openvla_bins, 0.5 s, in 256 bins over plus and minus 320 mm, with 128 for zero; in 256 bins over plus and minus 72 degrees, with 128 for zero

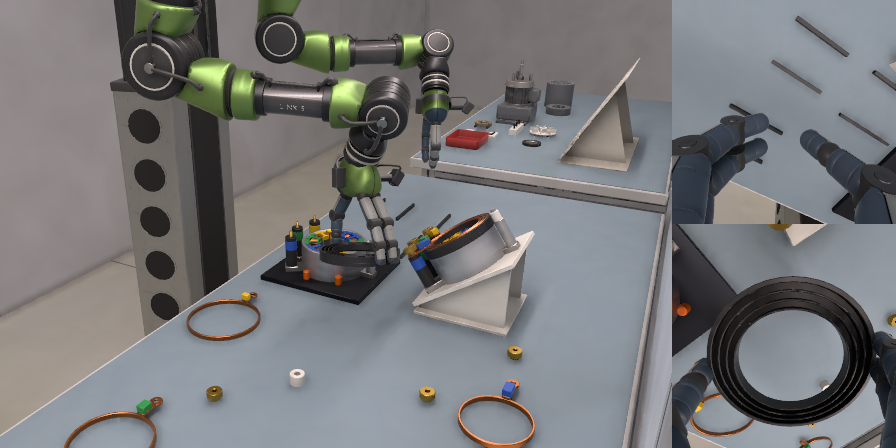R 36 40 1046, 0 99 14, 55 12 -83, 124, tips 0 -65 145, 12 76 145, -12 76 145. L 215 -148 1436, 0 92 38, -3 38 -92, 26, tips 0 22 146, 12 -21 147, -12 -21 147. Base. Camera 1365, 0 -92 -38

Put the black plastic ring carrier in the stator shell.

118 112 171 142 173 140 221 128 128 128 128 128 128 128 128 128 128 128 128 128 128 128 52 128 128 128 128 128 128 128 128 128 128 128 128
